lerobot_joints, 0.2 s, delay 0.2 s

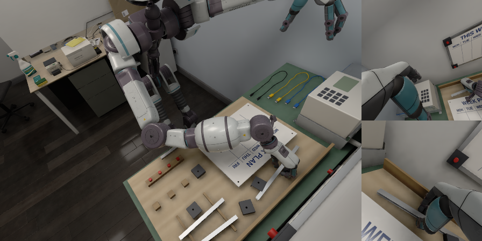R joints 80 15 -57 77 28 -73 43, 886 46 32, 0 1 -100, 99 12 0, 18, tips 21 38 153, 29 77 155, 6 77 155. L joints 125 49 -66 105 70 -105 62, 720 244 520, 0 0 -100, -97 -26 0, 119, tips 22 14 152, 30 -130 154, 6 -130 154. Torso joints 472. Base. Camera 1022 -424 891, -59 27 -76, 59 79 -18
{"right_j1.pos": 79.8, "right_j2.pos": 14.5, "right_j3.pos": -57.3, "right_j4.pos": 76.8, "right_j5.pos": 27.7, "right_j6.pos": -72.9, "right_j7.pos": 43.0, "right_grip.pos": 15, "right_thumb_x.pos": 21.2, "right_thumb_y.pos": 38.3, "right_thumb_z.pos": 153.0, "right_index_x.pos": 29.4, "right_index_y.pos": 76.6, "right_index_z.pos": 154.8, "right_middle_x.pos": 6.3, "right_middle_y.pos": 76.9, "right_middle_z.pos": 154.6, "left_j1.pos": 125.2, "left_j2.pos": 49.2, "left_j3.pos": -65.8, "left_j4.pos": 104.5, "left_j5.pos": 69.9, "left_j6.pos": -105.2, "left_j7.pos": 61.8, "left_grip.pos": 100, "left_thumb_x.pos": 21.5, "left_thumb_y.pos": 13.6, "left_thumb_z.pos": 151.9, "left_index_x.pos": 29.9, "left_index_y.pos": -129.6, "left_index_z.pos": 153.6, "left_middle_x.pos": 5.8, "left_middle_y.pos": -130.1, "left_middle_z.pos": 154.5, "t1.pos": 472.1, "forward.pos": 0.0, "left.pos": 0.0, "turn_left.pos": 0.0}

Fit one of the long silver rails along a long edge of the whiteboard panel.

{"right_j1.pos": 79.8, "right_j2.pos": 14.5, "right_j3.pos": -57.3, "right_j4.pos": 76.7, "right_j5.pos": 27.6, "right_j6.pos": -72.8, "right_j7.pos": 43.0, "right_grip.pos": 9, "right_thumb_x.pos": 21.7, "right_thumb_y.pos": 40.3, "right_thumb_z.pos": 152.8, "right_index_x.pos": 29.4, "right_index_y.pos": 71.9, "right_index_z.pos": 154.5, "right_middle_x.pos": 6.3, "right_middle_y.pos": 70.1, "right_middle_z.pos": 154.6, "left_j1.pos": 125.2, "left_j2.pos": 49.2, "left_j3.pos": -65.8, "left_j4.pos": 104.5, "left_j5.pos": 69.9, "left_j6.pos": -105.2, "left_j7.pos": 61.7, "left_grip.pos": 100, "left_thumb_x.pos": 21.5, "left_thumb_y.pos": 13.6, "left_thumb_z.pos": 151.9, "left_index_x.pos": 29.9, "left_index_y.pos": -129.6, "left_index_z.pos": 153.6, "left_middle_x.pos": 5.8, "left_middle_y.pos": -130.1, "left_middle_z.pos": 154.5, "t1.pos": 472.0, "forward.pos": -0.1, "left.pos": 0.1, "turn_left.pos": 0.0}
